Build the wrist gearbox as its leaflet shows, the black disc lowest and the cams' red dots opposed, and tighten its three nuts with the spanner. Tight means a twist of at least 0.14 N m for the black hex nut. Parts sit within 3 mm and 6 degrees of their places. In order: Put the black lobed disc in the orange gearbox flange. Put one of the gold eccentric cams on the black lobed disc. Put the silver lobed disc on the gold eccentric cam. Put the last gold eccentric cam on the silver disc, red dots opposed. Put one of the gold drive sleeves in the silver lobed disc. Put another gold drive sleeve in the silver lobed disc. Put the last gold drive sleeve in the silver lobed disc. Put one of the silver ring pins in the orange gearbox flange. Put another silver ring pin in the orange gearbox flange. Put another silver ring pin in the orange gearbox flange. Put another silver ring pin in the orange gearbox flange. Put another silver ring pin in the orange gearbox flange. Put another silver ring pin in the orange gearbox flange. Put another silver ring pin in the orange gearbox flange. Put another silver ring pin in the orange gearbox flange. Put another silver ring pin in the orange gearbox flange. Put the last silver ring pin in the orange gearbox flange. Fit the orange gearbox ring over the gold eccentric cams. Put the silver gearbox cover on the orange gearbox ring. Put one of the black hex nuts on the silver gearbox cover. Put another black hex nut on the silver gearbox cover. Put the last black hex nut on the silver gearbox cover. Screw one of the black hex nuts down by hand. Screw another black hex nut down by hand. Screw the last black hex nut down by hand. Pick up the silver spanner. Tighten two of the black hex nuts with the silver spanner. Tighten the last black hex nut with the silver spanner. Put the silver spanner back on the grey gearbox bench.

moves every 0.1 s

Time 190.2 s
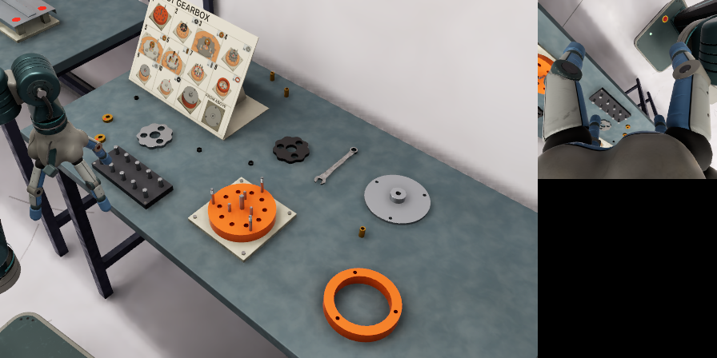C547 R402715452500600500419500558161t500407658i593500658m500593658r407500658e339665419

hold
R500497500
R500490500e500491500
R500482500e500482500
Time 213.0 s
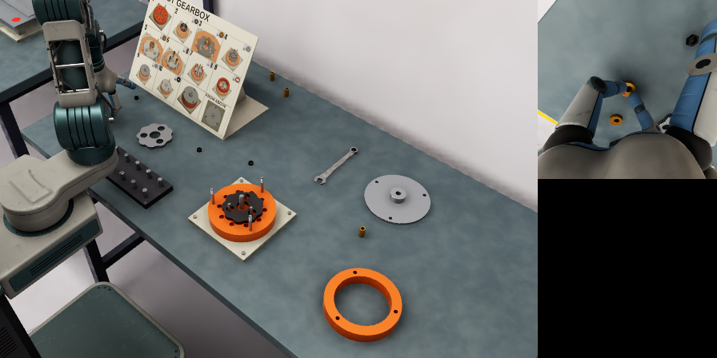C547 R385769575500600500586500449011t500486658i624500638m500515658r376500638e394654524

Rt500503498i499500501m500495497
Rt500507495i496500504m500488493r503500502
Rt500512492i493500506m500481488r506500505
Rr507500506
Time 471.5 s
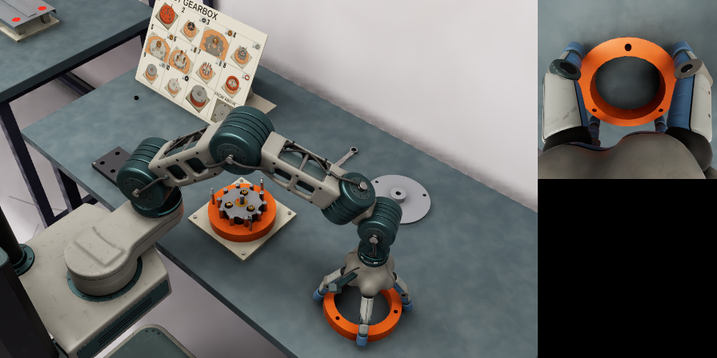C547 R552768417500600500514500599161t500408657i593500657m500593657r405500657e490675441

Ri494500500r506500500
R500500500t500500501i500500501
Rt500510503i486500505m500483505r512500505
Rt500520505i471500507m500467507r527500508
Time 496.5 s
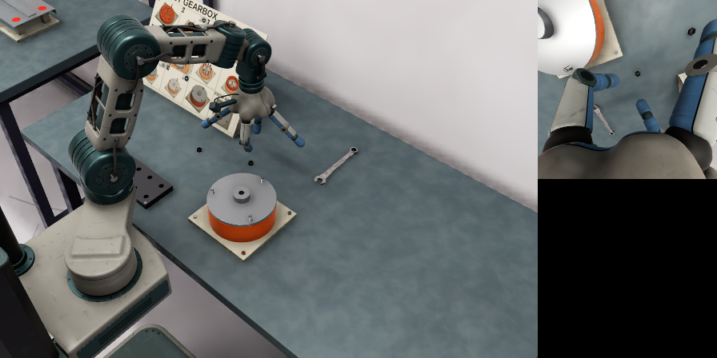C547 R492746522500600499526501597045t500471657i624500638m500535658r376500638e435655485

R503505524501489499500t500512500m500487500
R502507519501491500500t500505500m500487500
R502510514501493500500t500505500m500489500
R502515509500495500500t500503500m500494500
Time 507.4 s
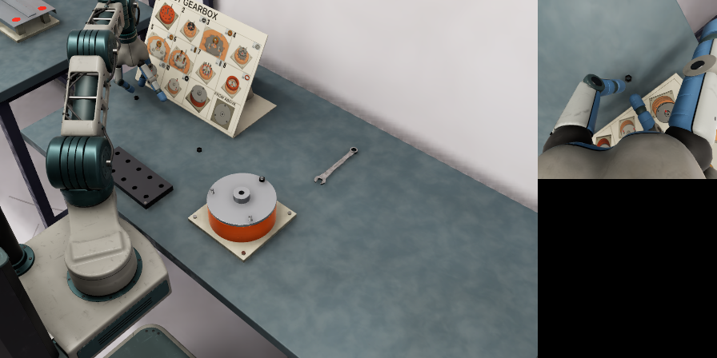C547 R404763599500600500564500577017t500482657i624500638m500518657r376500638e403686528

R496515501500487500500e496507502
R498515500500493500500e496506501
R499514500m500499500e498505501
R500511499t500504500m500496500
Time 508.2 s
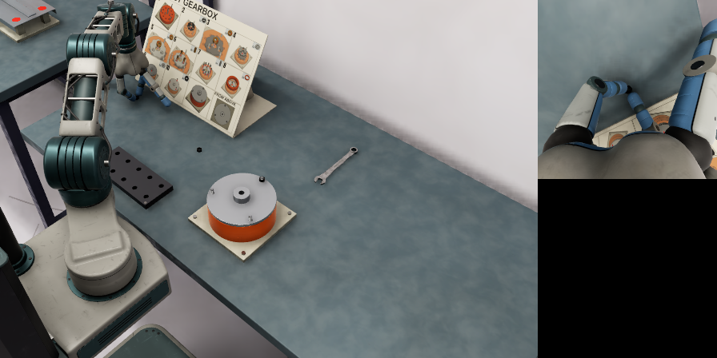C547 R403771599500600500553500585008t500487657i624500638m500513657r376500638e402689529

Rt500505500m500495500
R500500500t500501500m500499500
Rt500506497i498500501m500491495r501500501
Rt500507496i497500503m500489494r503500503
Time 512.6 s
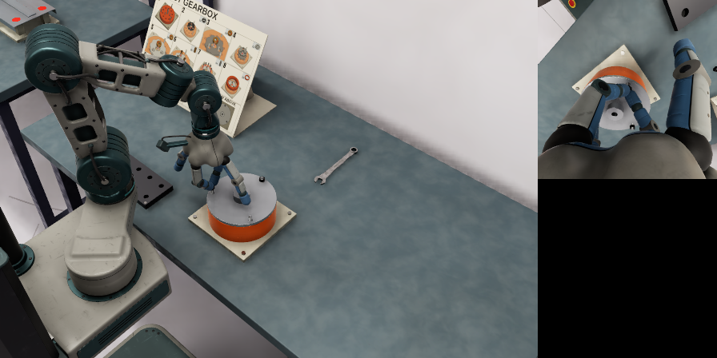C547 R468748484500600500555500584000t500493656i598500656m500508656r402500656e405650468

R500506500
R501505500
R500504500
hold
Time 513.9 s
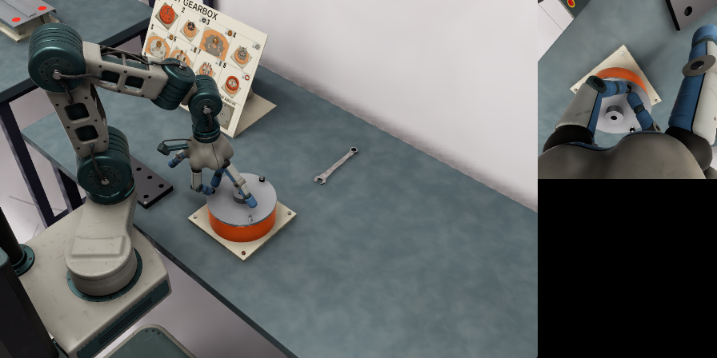C547 R468750484500600500555500584012t500484657i620500642m500514657r383500644e407650468

Rt500496501i507500494m500506502
hold
R500499500
R500491501
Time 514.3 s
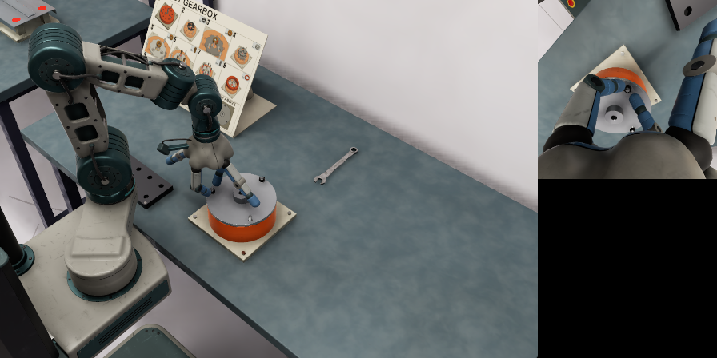C547 R468749484500600500555500584017t500482658i624500638m500518658r376500638e407650468

R499482504501501500500
R497482513501503500500e493499501
R496488525500505500500
R492498540499507500500
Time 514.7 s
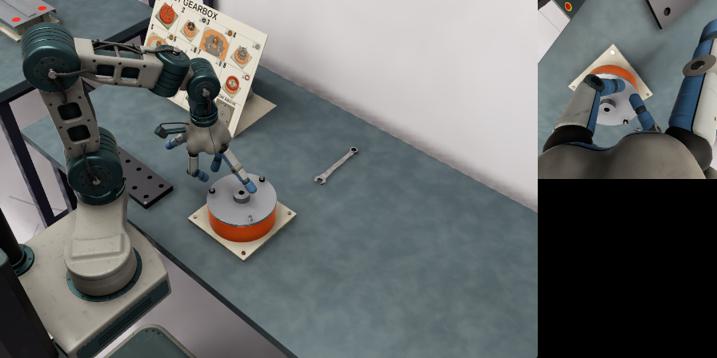C547 R467743492500600500559500580017t500482658i624500638m500518658r376500638e404650468

R491505552500510500500
R490509558501511500500
R489510560501511500500
R489513560501511500500
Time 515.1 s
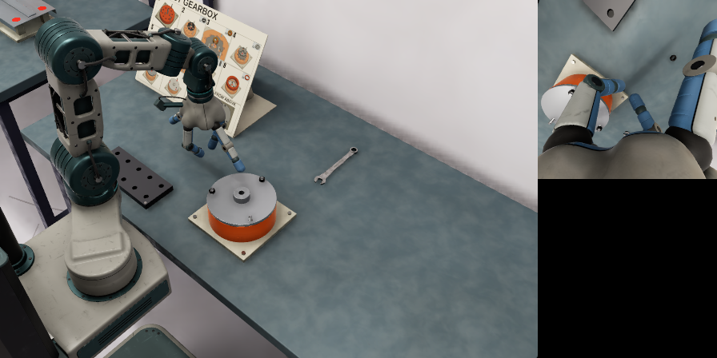C547 R463747516500600499572500570017t500482658i624500638m500518658r376500638e411650474

R489517559501511500500
R490523553501510500500
R492526545501508500500
R495523532502506500500
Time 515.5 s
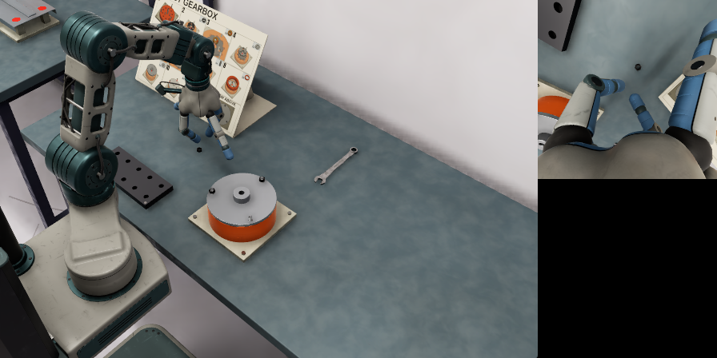C547 R459756537500600499581501559017t500482658i624500638m500518658r376500638e419654488

R497516521502504500500
R499508510
R500503504
R500501500
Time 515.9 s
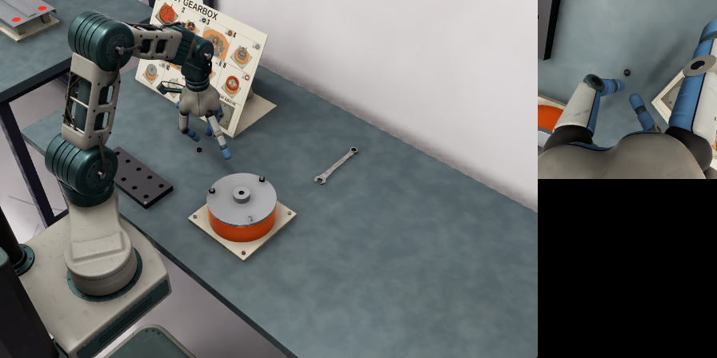C547 R458759541500600500582500557017t500482658i624500638m500518658r376500638e421657492

hold
hold
R496508500
R491516501
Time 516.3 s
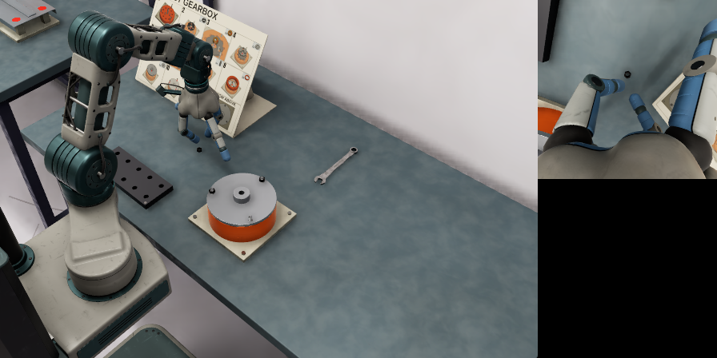C547 R457762541500600500582500557017t500482658i624500638m500518658r376500638e421657492

R490519501
R493518501
R497517500
R500514500t500505500m500494500
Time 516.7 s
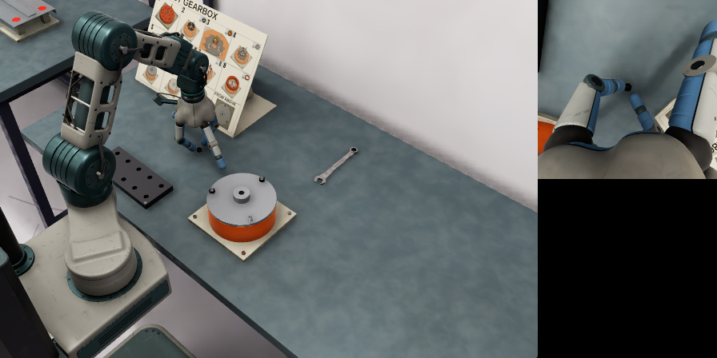C547 R455769541500600500582500557017t500482658i624500638m500518658r376500638e421659495

R500509500
Rt500505500
Rt500506500m500494500
Rt500506500m500494500
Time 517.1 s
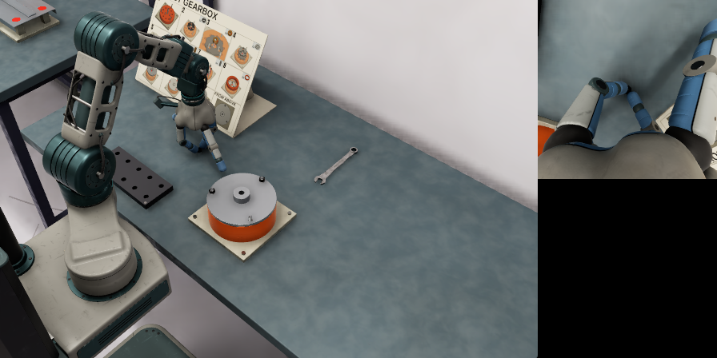C547 R455771541500600500582500557004t500489658i624500638m500512658r376500638e422659496

Rt500501499m500498499
Rt500506497i499500501m500490495r501500501
Rt500508496i497500503m500488494r503500502
Ri496500504m500488494r504500503
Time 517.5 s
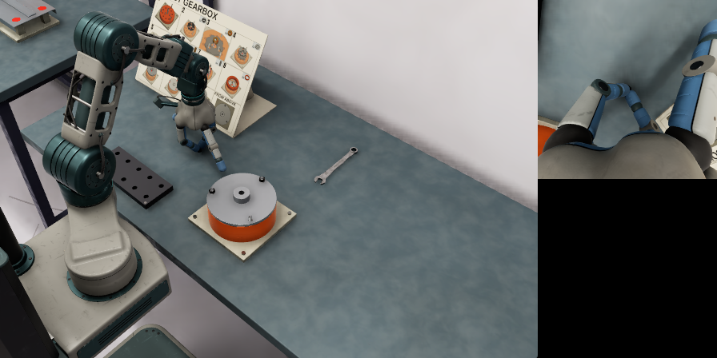C547 R455771541500600500582500557000t500492657i623500639m500507657r378500640e422659496

Rt500507496i496500504m500489494r505500504
Rt500508496i496500503m500488493r506500505
Rm500486492
R500500499t500509495i497500502m500485491r506500504
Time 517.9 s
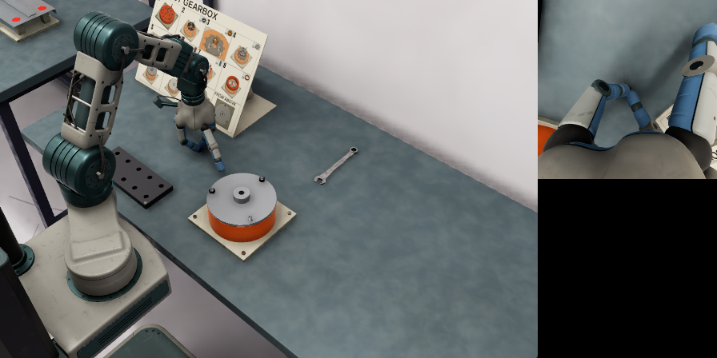C547 R455771541500600500582500557000t500492657i618500643m500507657r384500645e422659496

R500494499t500510495i494500504m500484491r506500504
R501487499t500511494i493500505m500483490r506500504
R502478499t500512493m500482489
R503472495i495500504m500481488r504500503
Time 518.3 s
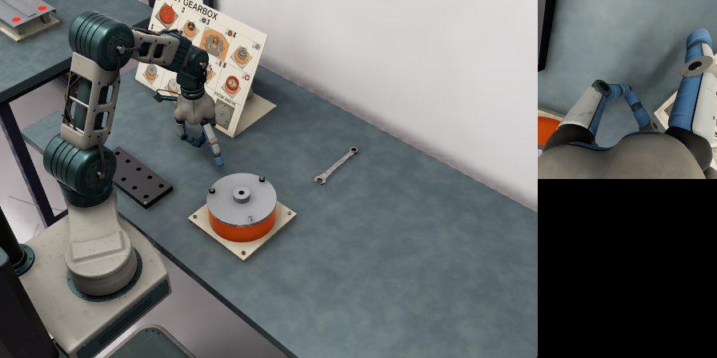C547 R455765541500600500582500557000t500493657i612500647m500507657r390500648e421658494

R508469483t500513492i495500503m500480487r503500502e489491480
R514470470t500514492i495500503m500478486r503500502
R519470459t500514491m500477485r503500502
R524472451t500515491i497500502m500476484r503500502
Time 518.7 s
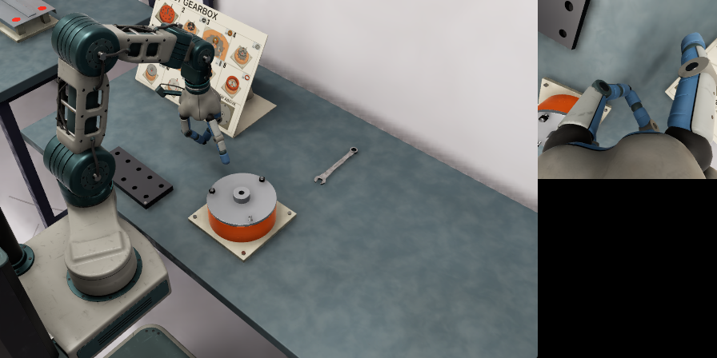C547 R461751527500600501582499557000t500493657i607500651m500507657r393500651e416653483

R526478446t500516490i497500502m500475483r503500502
R526485443i497500502m500474482r503500502
R527490442t500517489i497500502m500473481r503500501
R528492441499499500500t500518488i497500501m500472480r503500501
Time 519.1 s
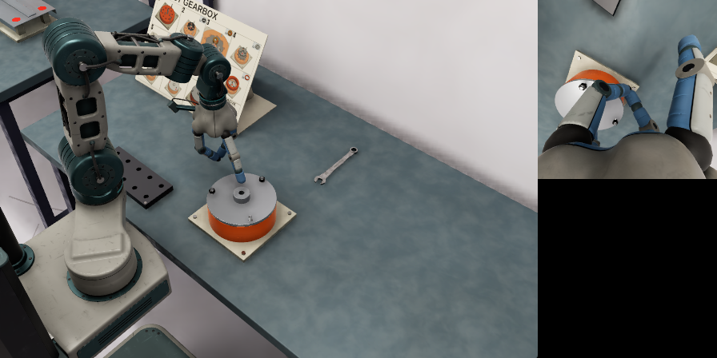C547 R471745506500600501582499557000t500493657i604500653m500507657r396500653e414650473

R528494441i497500501m500471479r503500501
R528495441t500519487i497500501m500470478r503500501
R528497441t500520487i497500501m500469477r503500502
R528499443
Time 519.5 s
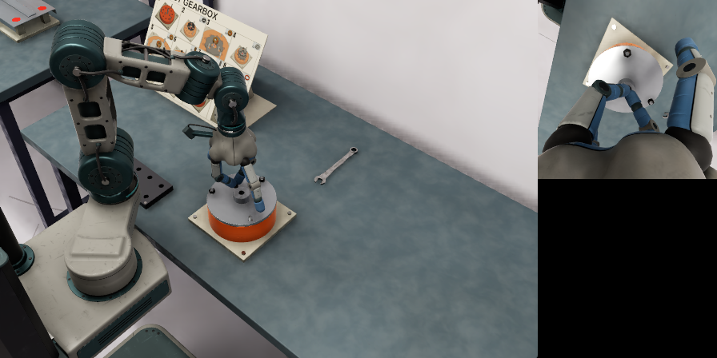C547 R484743478500600501581499558000t500493657i600500654m500507657r400500655e417650470

R524500450
R520501459i498500501r502500501
R513507474
R507512486
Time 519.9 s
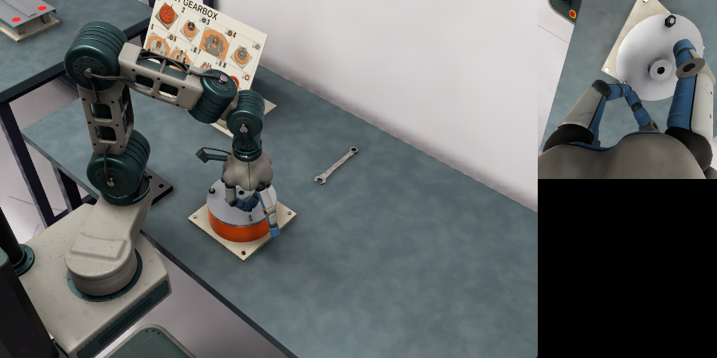C547 R491745463500600501581500558000t500493657i598500655m500507657r402500656e425650469

R502509495
hold
hold
hold
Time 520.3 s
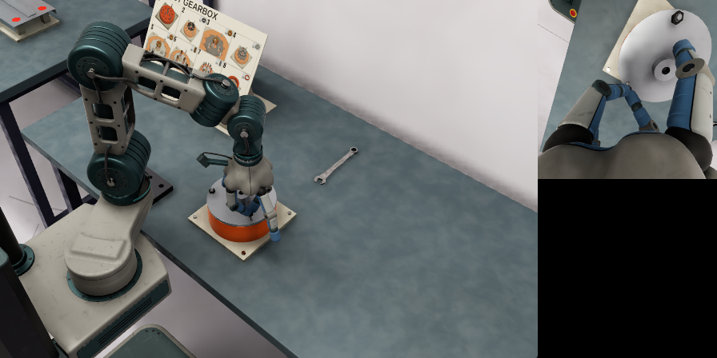C547 R491746463500600500581500558000t500493657i597500655m500507657r403500656e426650469

R500502500
R500504500
R500505500
R500505500
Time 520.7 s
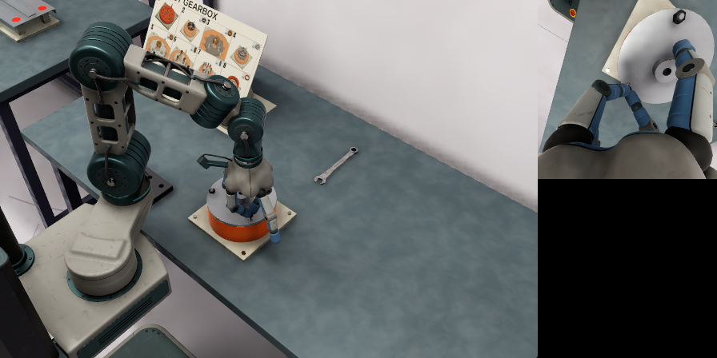C547 R491748463500600500581500558000t500493657i597500655m500507657r403500656e427650469

R500506500
R500506500
R500505500
hold
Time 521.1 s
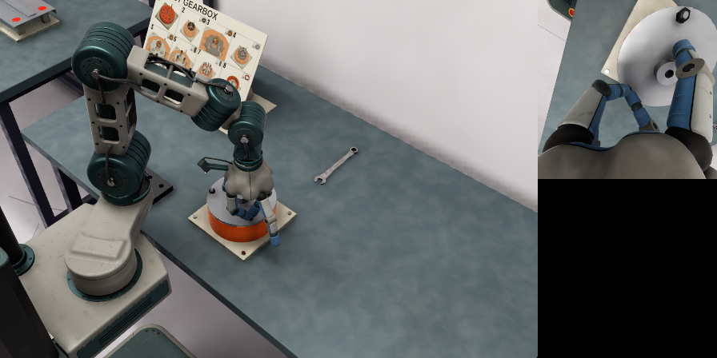C547 R491750463500600500581500558000t500493657i597500655m500507657r403500656e428650469

hold
hold
Rt500513491i507500497m500478484r493500496
Rt500500497i517500490m500496494r483500490
Rt500490501i521500487m500509500r480500488
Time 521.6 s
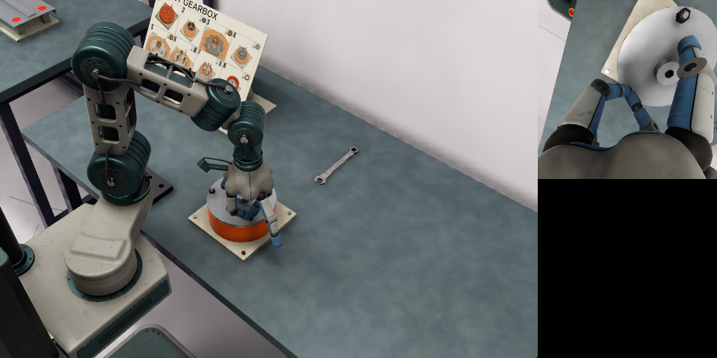C547 R491750463500600500581500558000t500492655i607500651m500508656r393500651e428650469

Rt500489502i518500488m500511501r485500490
Rt500489503i513500490m500512503r487500490
Rt500496501i508500494m500506501r492500493
hold
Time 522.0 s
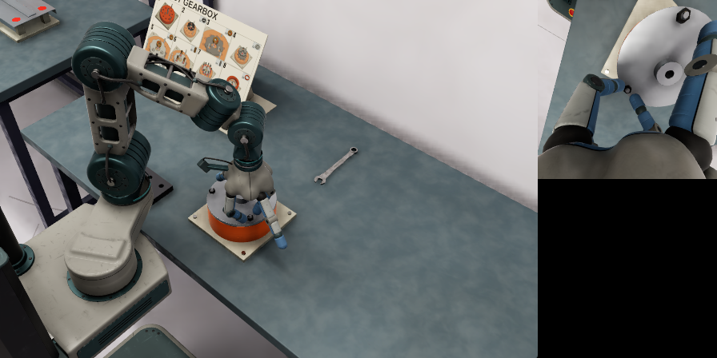C547 R491750463500600500581500558019t500481658i623500639m500519658r378500640e428650469

R501499500
R500494500m500499500
R500488500
R500486500
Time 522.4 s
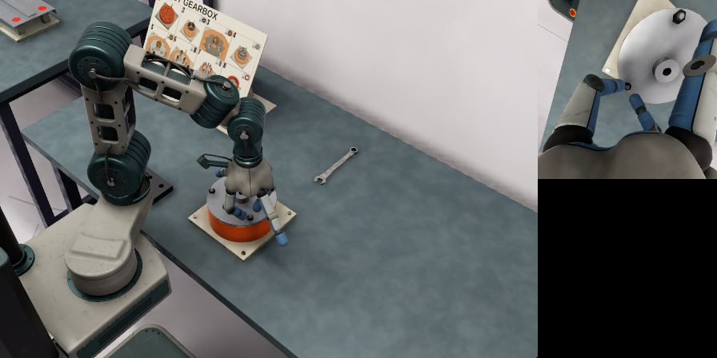C547 R491747463500600500581500558018t500481658i624500638m500518657r376500638e427650469

R500488500
R500493500
hold
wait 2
Rt500497501i499500501m500504501r501500501
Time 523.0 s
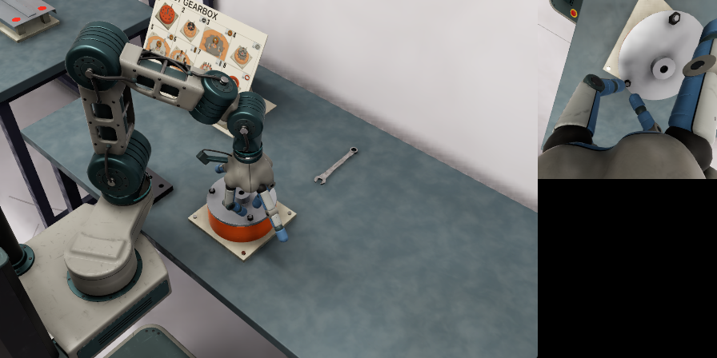C547 R491744463500600500581500558018t500481658i624500638m500518657r376500638e425650469

Rt500479506i492500507m500522507r508500507
Rt500455507i481500514m500549507r519500514
Rt500444503i474500517m500563501r526500517
Rt500448494i476500513m500557494r524500513
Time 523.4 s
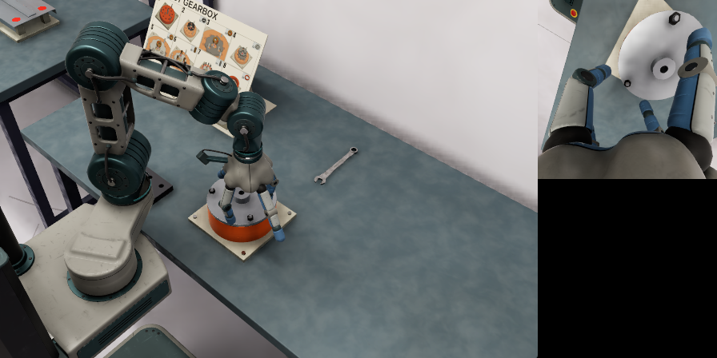C547 R491744463500600500581500558098t500441665i609500650m500558665r391500650e426650469

Rt500466492r515500507
hold
hold
Ri499500501
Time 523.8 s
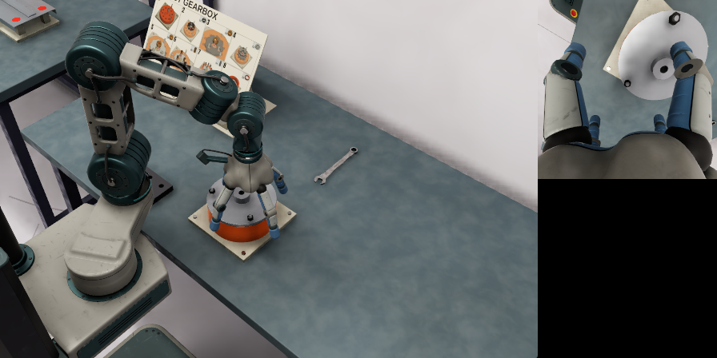C547 R491744463500600500581500558161t500407658i594500657m500593658r406500657e426650469

R500500500500498500500t500512500i487500501m500489500r513500501
R500499500500495500500t500512500
R500499500500491500500t500511500i489500500m500489500r512500500
R500500500500487500500t500510499i490500499m500491499r510500499
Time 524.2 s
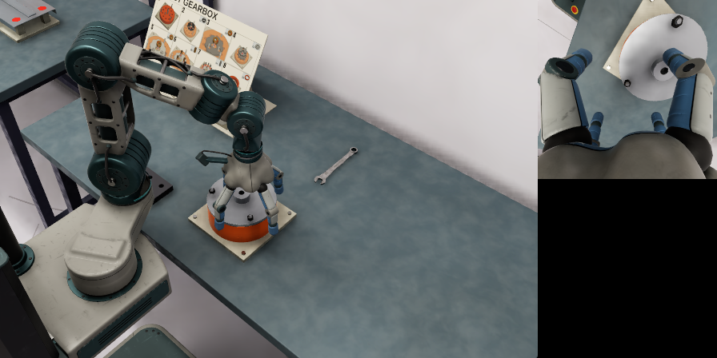C547 R491744463500600500577500564145t500419658i582500658m500582658r418500658e425650469

R500500500500483500500t500511499i490500499m500490499r510500499
R500499501500480500500t500511500i489500500m500490500r511500500
R500499501500476500500t500512500i489500500m500489500r511500500
R500500501500473500500t500513500i488500500m500489500r512500500
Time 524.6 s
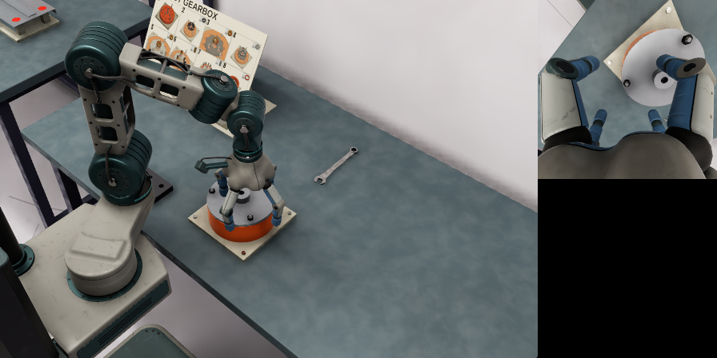C547 R491744463500600500555500583120t500432658i570500658m500571658r430500658e425650469

R500500501500472500500t500512500i489500500m500489500r511500500
R500499501500472500500t500512500i489500500m500489500r511500500
R500499501500472500500t500512500i488500500m500489500r512500500
R500499500500472500500t500512500i488500500m500489500r512500500
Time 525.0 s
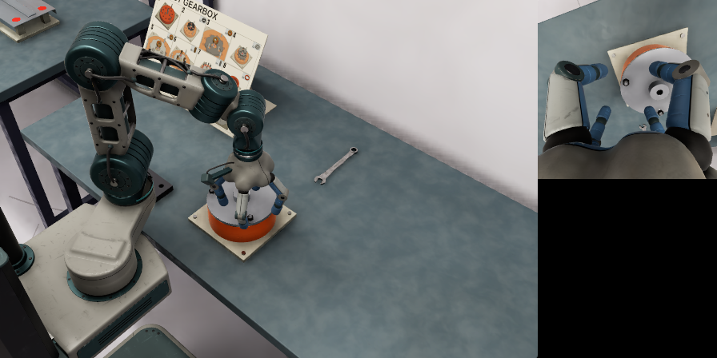C547 R491743463500600500516500599091t500448658i557500658m500558658r443500658e425650469

R500499501500472500500t500512500i488500500m500488500r512500500
R500499501500471500500t500512500i488500500m500488500r512500500
R500500501500471500500t500512500i487500500m500487500r513500500
R500500501500472499500t500512500i487500500m500487500r513500500
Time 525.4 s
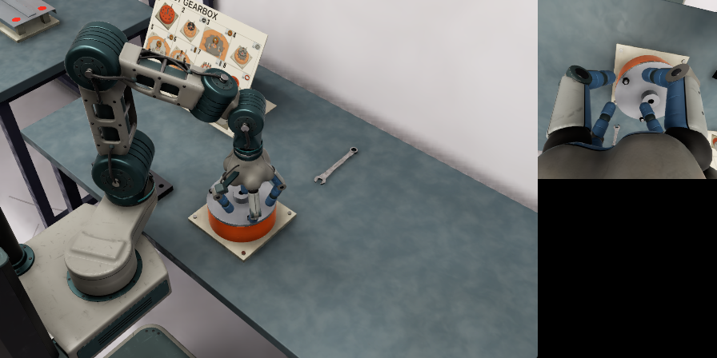C547 R491743464500600500474499597063t500463658i543500658m500545658r457500658e425650469

R500499501500473499500t500512500i487500500m500487500r513500500
R500499501499473500500t500512500i487500500m500487500r513500500
R500499500499476500500t500508500i487500500m500487500r513500500
R500499500500479500500t500506500i488500500m500487500r512500500
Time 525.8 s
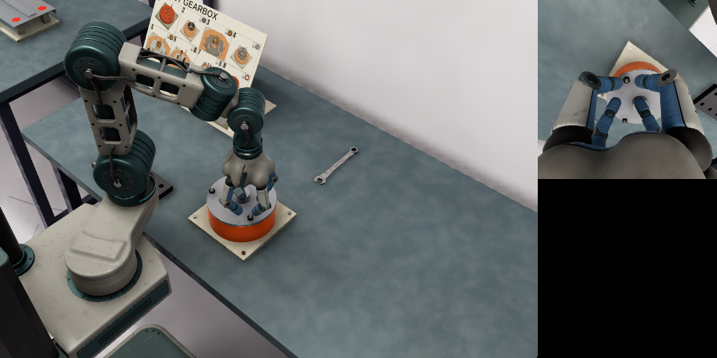C547 R491743464500600500439500580034t500477658i528500658m500529658r472500658e425650469

R500501500500484500500i494500500m500493500r506500500
R500503501500488500500t500502500i496500500m500494500r504500500
R500505501500492500500t500504498i494500497m500495497r506500497
R500506500500496500500t500501500i498500500m500497500r502500500
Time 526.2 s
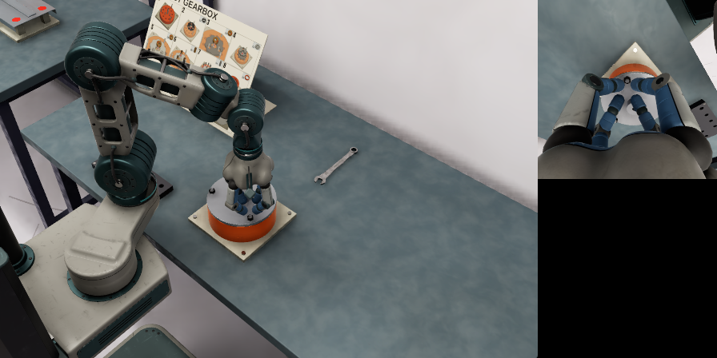C547 R491744464500600500425500566021t500481657i520500658m500521658r480500658e425650469

R500506499500498500500m500499500
hold
Rt500499500i501500500r499500500
hold
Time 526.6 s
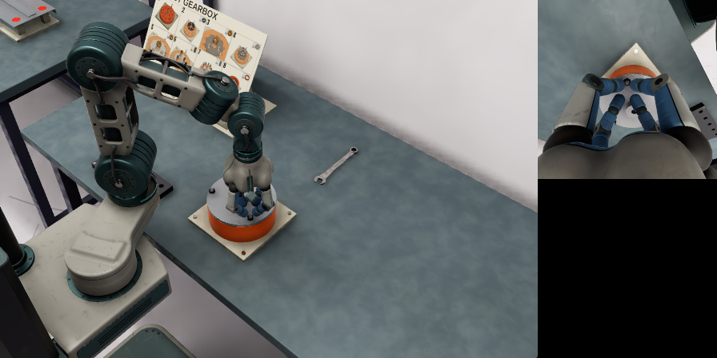C547 R491746464500600500424500565020t500481657i519500658m500519658r481500658e426650469

hold
R500502499500494500500t500501500i499500500m500499500r501500500
R500505499500486500500
R500507498500481500500
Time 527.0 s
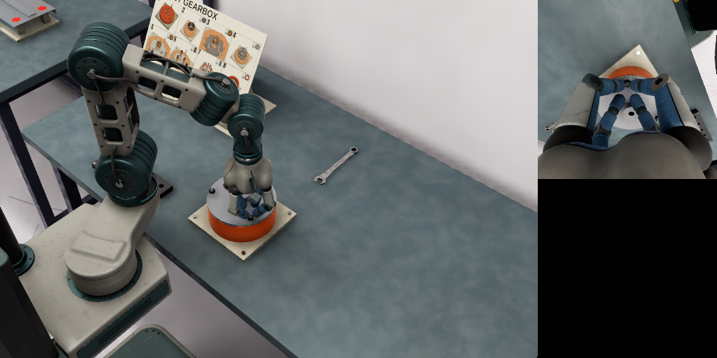C547 R491747464500600500416500554019t500481657i519500657m500519658r481500657e426650468

R500507497500479500500
R500508497500480500500
R501508498500482500500
R501510499500489500500
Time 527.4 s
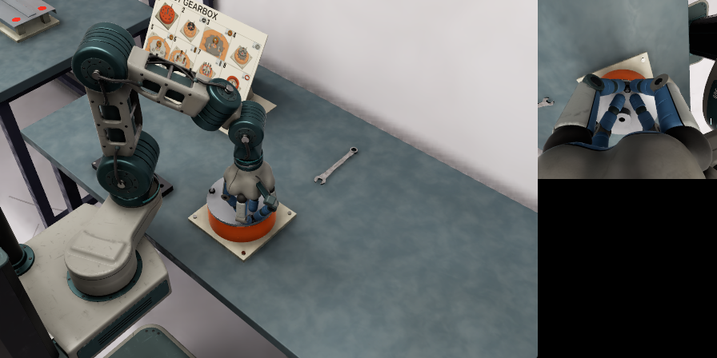C547 R491750463500600500404500529018t500481657i519500658m500519658r481500657e428650468

R500511499500496500500t500505500i495500500m500495500r505500500
R499507500
Rt500505500i495500500m500495500r505500500
R499502500500500500500t500500499i495500500m500501500r501500500
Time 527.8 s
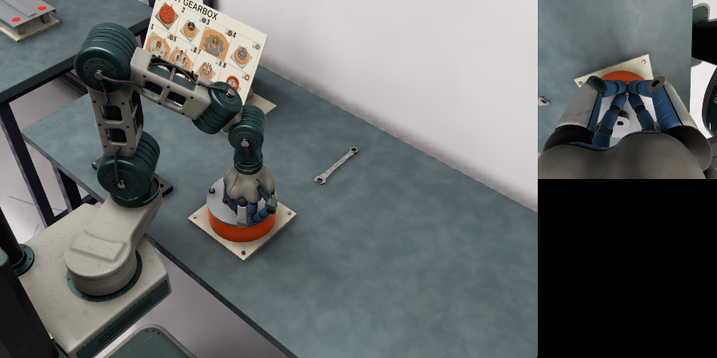C547 R491752463500600500404500528012t500484658i515500658m500516658r485500658e430650468

Rt500503498i496500498m500496498r504500498
Rt500506497i492500496m500491496r508500496
Rt500509496i488500493m500487494r513500494
Ri487500493r512500494
R500502500500504500500m500488494
R500502500500525500500
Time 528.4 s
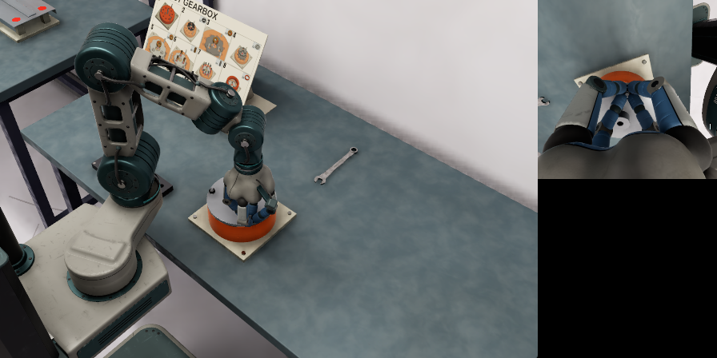C547 R491752463500600500404500529010t500486657i514500658m500514657r486500657e430650468

R500502501500548500500
R499502501500559500500
R498502502500562501500t500504498i485500491r513500493
R498503504501563501500t500503498i484500491
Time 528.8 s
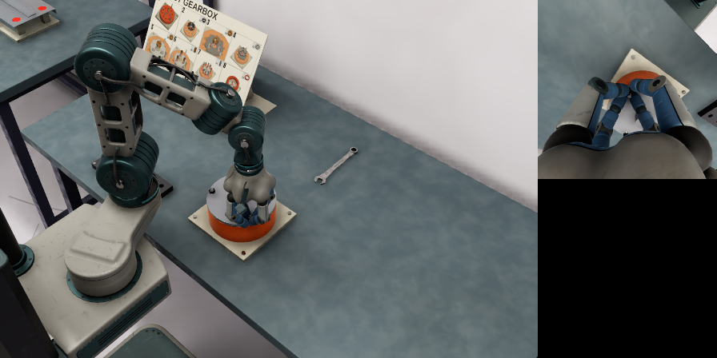C547 R492752461501600499451501587011t500491654i519500660m500521659r487500657e430650468

R497504508501562501500t500502499i483500491m500481491r511500494
R499503503501562500500m500487493
R500503503501562500500i489500495m500488494
R501503503500562500500
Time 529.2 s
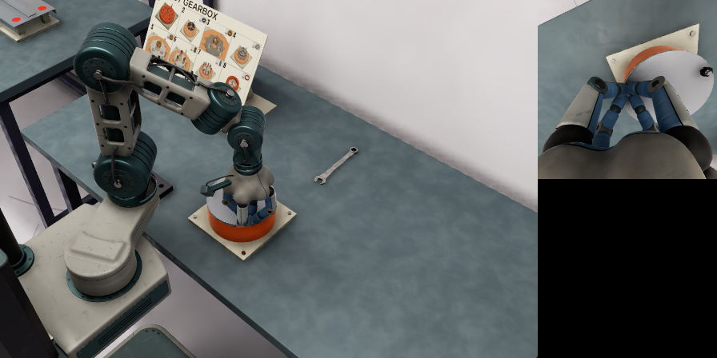C547 R491752462500600500538500593008t500490655i513500657m500517658r486500657e430650468

R501503502500562500500r512499494
R502503502501562500500
R502503502501562500500
R502503501500562500500t500504498i489499495r512499494
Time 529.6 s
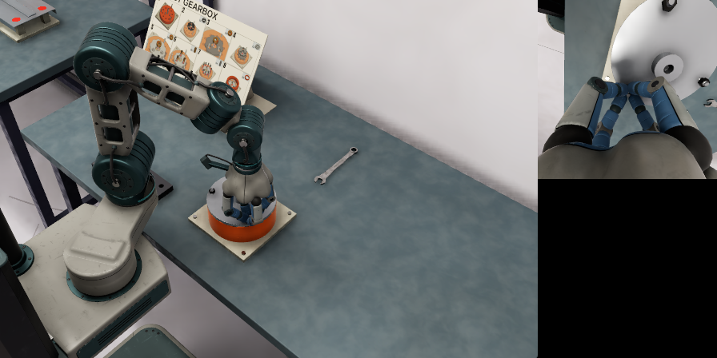C547 R491752463500600500596500529008t500490655i513500657m500517658r486500657e430650468

R503503500500562500500i490499495r512499494
R503503500500562500500i490498495r512498494
R502503499500562500500i489498494m500488495r512498494
R502503499500562500500i489498494r512498494
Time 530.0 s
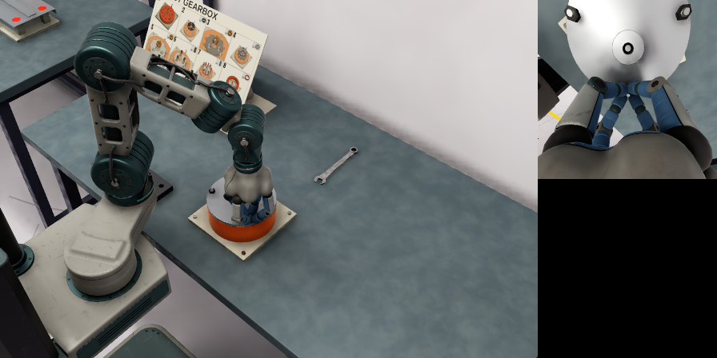C547 R491752463500600500583500444008t500490655i513500657m500517658r486500657e430650469

R502503498500562500500i489498494r512498494
R501503498500563500500t500504498i490498494r512498494
R500502497500563500500i490497494r512497493
R500502497500562500500i490497495r512497494
